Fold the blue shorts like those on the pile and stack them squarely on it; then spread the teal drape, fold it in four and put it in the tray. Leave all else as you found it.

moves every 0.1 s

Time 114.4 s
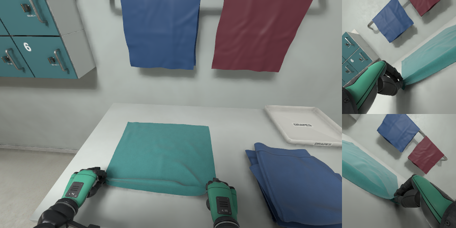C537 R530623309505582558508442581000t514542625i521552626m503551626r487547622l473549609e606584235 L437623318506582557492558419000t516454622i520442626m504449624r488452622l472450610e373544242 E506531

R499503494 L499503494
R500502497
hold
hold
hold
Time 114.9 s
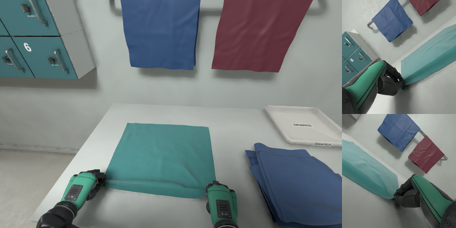C537 R530624307505582557508443582000t514542625i521552626m503551626r487547622l473549609e606585234 L437624316506582557492557418000t516454622i520442626m504449624r488452622l472450610e373544242 E506531

R500498499t504527487i498484493m502493496r500503500l499503501 L500498499t502483492i500516494m500503498r499497500l500497500
R500496499t502506496i500503500m501507499r500510501l496513502 L500496499t501501499i501501498m500491500r499489501l498487501
R500495499t500481500i500521500m501518500r498526501l498523501 L499495498t499524503i501487500m500477502r499473501l499474501
R500495498t501476501i498524500m500521500r500526500l501529499 L500495498t499531503i500481500m500474501r499472500l501473499
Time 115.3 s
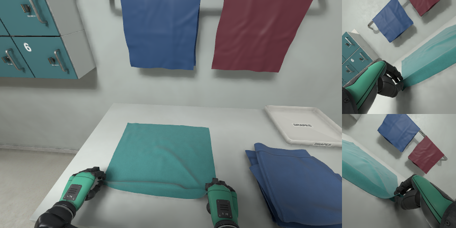C537 R530623307505582557508443582000t514542623i523557626m504559625r487558623l470560611e607585234 L437623316506582557492557418004t516458622i521440625m504440625r487441623l470437611e372543241 E506531

R500494498t501469501i498521499m500517500 L500495498t499530502i500479500r501480499
R500495498500501500500t500483500i498513499m500513500r501509499l502510499 L500495499t500515500i500489499r501491499l502491498
R500497499i499506499r501505499l501504499 Lt500505499
Rt500499500m500504500 Ll500499500
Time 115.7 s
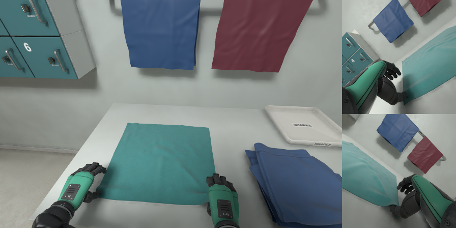C537 R530621306506582557509443582050t515514625i521579625m504579626r488578622l472581609e607585234 L436621316506582557492557418051t515486624i521421625m504421626r487420622l473418609e372542241 E506531

Rr500502500
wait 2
R500499494499500500500 L499499493
R501497488498500500500 L497497487499500501500
R501493484496499500500 L496493483496500501500
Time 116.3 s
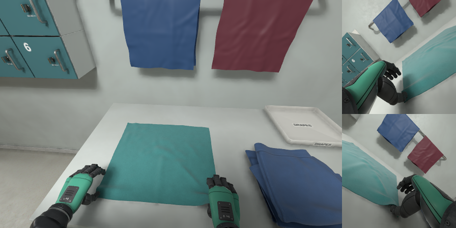C537 R530621304506583556509444582050t515514625i521579625m504579626r487580622l473582609e607584232 L436621313505582556492557418051t515486624i521421625m504420626r487420622l472418609e372540240 E506531

R500489485494499500500 L497489485494500501500
R499482489492500501500 L498484489493500501500
R499478493491500501500 L499487495495500500500
R500483497 L500493499497500500500
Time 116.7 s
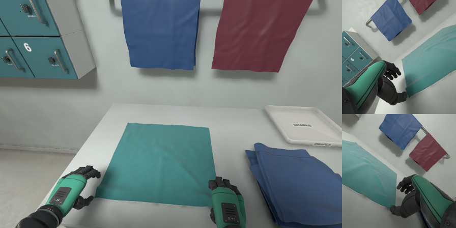C537 R529615299505588547508452588050t515514625i521580625m504579626r487580622l473582609e609583232 L435616308504587550491550414051t515486624i521421625m504420626r487420622l472418609e371533235 E506531

hold
hold
hold
R501499508498500500500t500495500i500505501m500505500r500505500l500504500e500498508 L501500508498500500500t500505501i500495501m500495500r500495500l501498500
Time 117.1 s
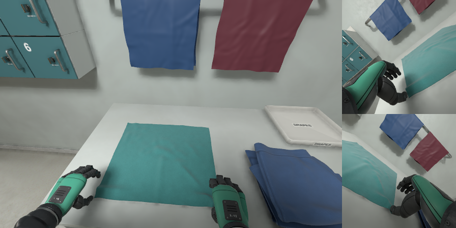C537 R530613299505589546508454588050t515514625i521580625m504580626r487580622l473582609e609582233 L435616308504587549491549413051t515486624i521421625m504420626r487420622l472418609e371532235 E506531

R502500517496501501500e499497513 L502500517496500500500
R503500529493501501500i500504500l500504500 L503500528494500500500i500496500l501498500
R503501537492500501500 L504500535492500501500t500501500l500498500
R504502544489500501500 L506501542489500501500l499498500
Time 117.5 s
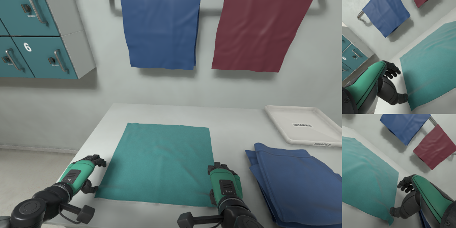C537 R531613308504592538509461592059t515510625i521584626m504584626r487584622l472587609e608581239 L436616318504591542491542410060t515491625i521416625m503416626r487415622l473416609e372536238 E506531

R505503547487500501500 L507500546487500501500l499498500
R506503549486500502500e490494530 L507500548485500501500l500498500
R506503550485499502500 L507501548483500501500e511522535
R506505549485499502500 L508502547483499501500e515520541
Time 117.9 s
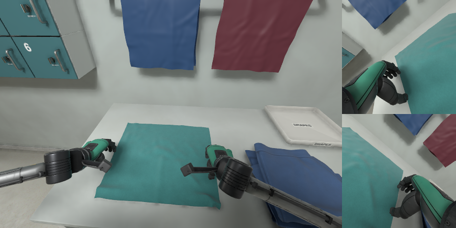C537 R533615329502599517509483598059t515510625i521584625m504584626r487585622l472587609e604580250 L439617338502598519491519402060t515491625i521416625m503416626r487415622l473413609e374545250 E506531

R505507546485499502500 L508503544483499502500
R504510538488500501500 L506507537486500502500
R503513531492500501500 L505510530491500501500
R503517521 L502514520496500500500
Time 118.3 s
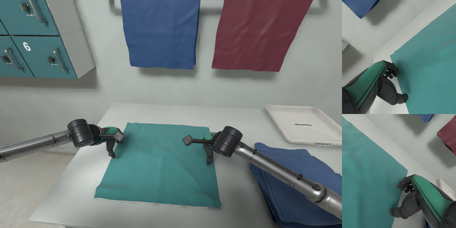C537 R534620343500600501509499600059t515510625i521584625m504584626r487585622l472587609e597579260 L441620352500600502491502400060t515491625i521416625m503416626r487415622l473413609e382551264 E506531

R503517514 L502514513
R501512506 L500510506
hold
hold
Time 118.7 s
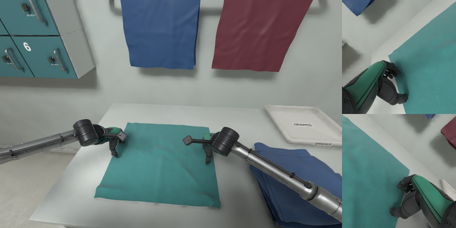C537 R534623346500600502509498600059t515510625i521584625m504584626r487585622l472587609e595580261 L441623355501600502491502400060t515491625i521416625m503416626r487415622l473413609e384553267 E506531

hold
hold
hold
R501502499 L501502499500499500500
R501504498499499500500 L501505499
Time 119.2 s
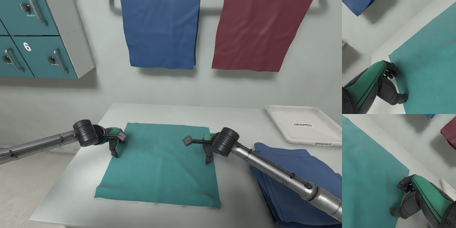C537 R534624346500600502509498600059t515510625i521584625m504584626r487585622l472587609e595580261 L441624354501600502492502400060t515491625i521416625m503416626r487415622l473413609e384553267 E506531

R500506498 L501506499
R500505499 L500506499499500501500
R500504499
hold
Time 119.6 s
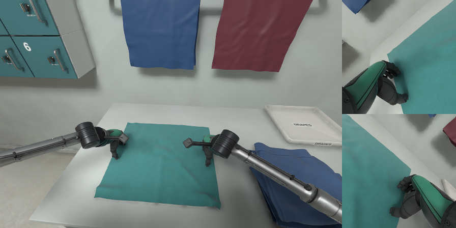C537 R534626345500600501508499600059t515510625i521584625m504584626r487585622l472587609e595580261 L441626354500600501492501400060t515491625i521416625m503416626r487415622l473413609e385554268 E506531

hold
Lm501500500
hold
L500501500
R500501500 L500502500
R500503500m500500499 L500503500
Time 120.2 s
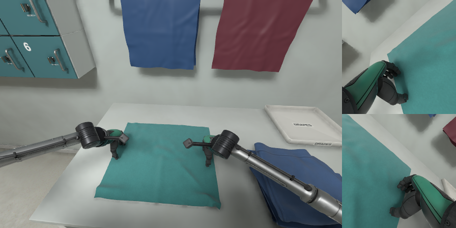C537 R534626345500600501508499600059t515510625i521584625m504584626r487585622l472587609e595580261 L441626354500600501492501400060t515491625i521416625m504416625r487415622l473413609e385554268 E506531

R500504500 L500504499
hold
Lm499500500
Rm500500501 L500504500
hold
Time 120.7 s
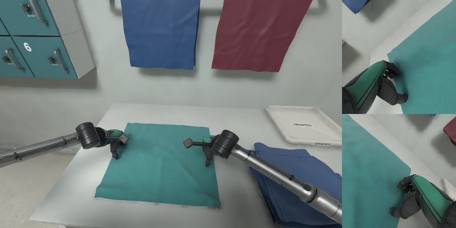C537 R534626346500600501508499600060t515509625i521584625m504584625r487585622l472587609e595580261 L441626355500600502492501400060t514491624i521416625m504416625r487415622l473413609e385554268 E506531

Lt501500500
Rt499500499
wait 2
Lm500499500
Rt500504500i500497500m500497500r500497500l500497500 Lt501497500i500503500m500502500r500503500l500503500
Rt500510501i500492500m500492500r500492500l500491500 Lt501492500i500509500m500508500r500508500l500509500
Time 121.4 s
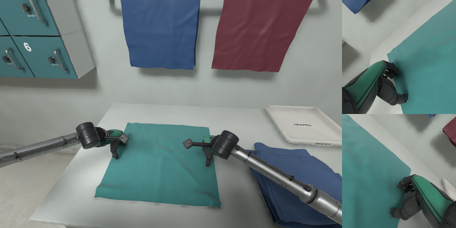C537 R534626346500600502508498600059t515509624i521584625m504584625r487584622l473586609e595580261 L441626355500600501492501400060t514491624i521416625m504416625r487416622l473414609e385554268 E506531

Rt500513501i500488500m500488500r500488500l500487500 Lt501488500i500512500m500512500r500512500l500512500
Rt500512500i500488500m500488500r500488500l500489500 Lt501488500i500512500m500512500r500512500l500511500
Rt501504500i500498500m500499500r500495500l500496500 Lt500489500i500505500m500504500r500505500l500505500
Rt502516497i500493499m500497499r500495500l500496500 Lt500497500i500504500m500504500r500504500l500503500
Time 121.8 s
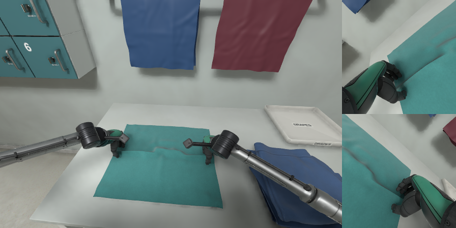C537 R534626346500600501508499600037t514519624i521572625m504572625r487571622l473573609e595580261 L441626354500600501492501400038t514481624i521429625m504428625r487429622l473427609e385554269 E506531

Rt503526493i499487497m500494498r500496500l500496500 Lt501497500
R500504500t503529491i499485496m500491498 Lt501499500i500499500m500500501l500502500
Rt502520493i499487496m500491498r500495500l500495500 Lt502488498i500505499m500502500r500504500l500505500
Rt500505499i500494499m500495500r500495500l500494500 Lt502477494i500511497m501505498r500504500
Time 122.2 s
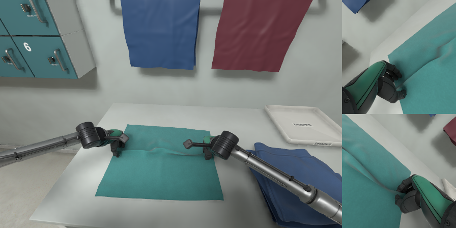C537 R534627345500600501508499600002t517545617i520560622m504564623r487567622l472569609e595581261 L441626354500600501492501400034t515479624i521430625m504430625r487431622l473429609e385554268 E506531

Rt500502501i500495500m500496501r500495500l500494500 Lt503470491i499515496m501507498r500504500l500504500
R500502500t500507498i500491498m500496500r500496500 Lt502477492i499513496m500507498r500504500l500503500
R500503500t501510496i500490497m500495499r500495500l500496500 Li500509498m500505500r500504500l500504500
Rt501511496i500489497m500495499l500496500 Lt501491497i500509498m500505500r500504500l500504500
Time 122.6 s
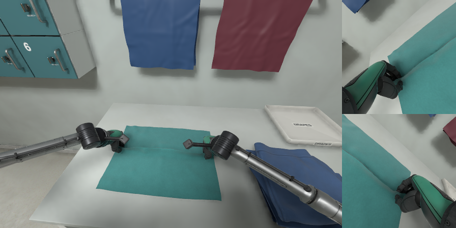C537 R534627346500600501508499600000t517545619i521559623m504560623r487561622l472563609e595581261 L441627354500600501492501400001t517455618i521441623m504437623r487436622l473434609e385555268 E506531

Rt501512495r500497500 L500503500t501490497i500510498m500505500r500504500l500504500
Ri499488496m500495499r500498500l500498500 Lt501489496i499511497m500505499r500504500l500504500
Rt500513495i499487496r500497500l500498500 Lt501487495i499512496m500506499r500504500l500504500
R500503500t500514494i499486495m500495498l500498500 Li499513496r500504500l500504500
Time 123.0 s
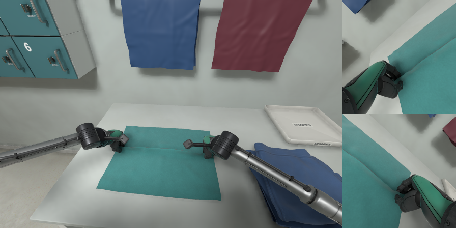C537 R534626346500600502508498600000t517545619i520559624m504558624r487557622l472559609e595581261 L441627355500600502492502400000t517455620i520441624m504440624r487441622l472439609e385555268 E506531

Rl500498500 Lt501486494m500506498
Rt501515494i500485495m501494499r500498500l500498500 L500503500i500514495m500506498r500502500l500502500
Lt502484493i500515495m500507498r500502500l500502500
Rm501494498
Rt501516492i499483494m500494497r500498500l500498500
Rt501517492m500493497 Lt501483492i499516494m501507497r500502500l500502500
hold
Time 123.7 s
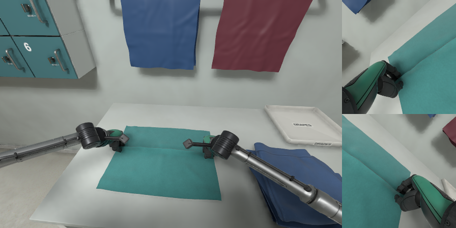C537 R534626346500600502508498600000t518545620i521560625m504557624r487554622l472556609e595581261 L441626355500600502492502400000t517456620i521442625m504441625r487445622l472443609e385555268 E506531

Rl500499500
Ri499482494r500499500l500499500 Lt501482492m500507497
Rt501518492
R501501500i500482493m500493497 L500501499m500508497
R501496499t501519491i500482493r500499500l500499500 L499495500i499517494r500501500l500501500
R501488500500501499500t501519491i500481493m500493497 L499487501500501500500
